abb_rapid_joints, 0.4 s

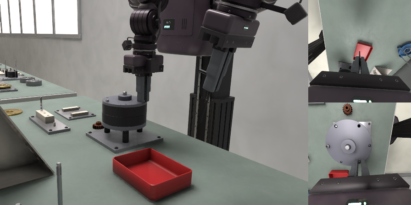R joints 115 -14 -116 91 -58 24 -77, 376 128 134, -1 0 -100, -100 -6 1, 9. L joints 142 70 -144 91 -80 29 24, 459 428 222, 4 -26 -97, 99 14 0, 5. Torso joints 778. Base. Camera 855 725 293, -64 -74 -22, -76 65 4
T_ROB_R: MoveAbsJ [115.3,-13.6,-115.6,91.1,-57.7,24.2,-77.2], vmax, fine, tool0;
T_ROB_R: g_MoveTo 8.7;
T_ROB_L: MoveAbsJ [142.3,70.0,-143.6,90.7,-80.4,29.4,24.0], vmax, fine, tool0;
T_ROB_L: g_MoveTo 4.6;
Set_torso [777.9];
Set_base [0.0,0.0,0.0];

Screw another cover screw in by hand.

T_ROB_R: MoveAbsJ [115.5,-13.6,-115.4,91.0,-57.8,24.6,-77.4], vmax, fine, tool0;
T_ROB_R: g_MoveTo 19.7;
T_ROB_L: MoveAbsJ [142.4,70.0,-143.6,90.8,-80.4,29.3,24.0], vmax, fine, tool0;
T_ROB_L: g_MoveTo 0.0;
